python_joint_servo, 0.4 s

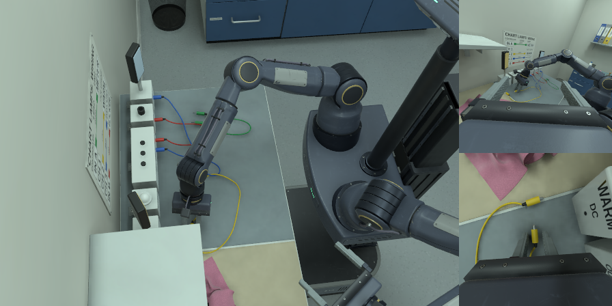R joints -6 75 37 64 -48 50 -30, 571 125 15, 7 37 -93, 98 -19 0, 29. L joints -40 -48 -72 109 25 77 90, 285 370 334, 58 -81 -7, -80 -58 12, 110. Torso joints 504. Base. Camera 570 619 1348, -10 -48 -87, -99 13 4
right.servo_j([-0.106, 1.312, 0.649, 1.121, -0.845, 0.877, -0.527])
right.gripper.move(0.029)
left.servo_j([-0.703, -0.832, -1.256, 1.899, 0.430, 1.337, 1.566])
left.gripper.move(0.110)
torso.move(0.504)
base.move(0.000, 0.000, 0.000)

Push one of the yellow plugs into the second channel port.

right.servo_j([-0.105, 1.315, 0.648, 1.120, -0.844, 0.877, -0.528])
right.gripper.move(0.000)
left.servo_j([-0.703, -0.832, -1.255, 1.899, 0.431, 1.338, 1.567])
